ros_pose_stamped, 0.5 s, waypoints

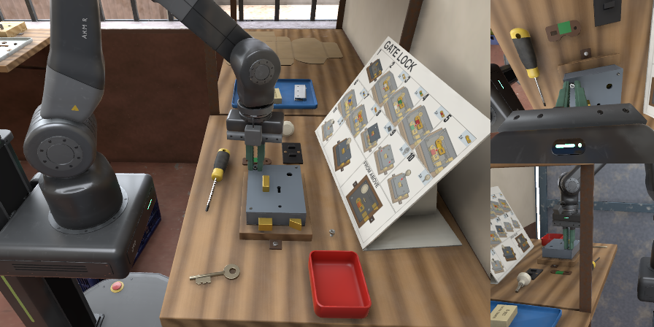R 426 64 70, 0 0 -100, 99 -11 0, 9. Camera 436 -558 537, -4 80 -60, 100 4 -1
pose: {position: {x: 0.4256, y: 0.0638, z: 0.0699}, orientation: {x: 0.744, y: 0.668, z: 0.002, w: 0.001}}
gripper: {position: 0.0092}

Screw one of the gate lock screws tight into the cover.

pose: {position: {x: 0.4256, y: 0.0637, z: 0.0696}, orientation: {x: 0.958, y: 0.286, z: -0.001, w: 0.001}}
gripper: {position: 0.0242}
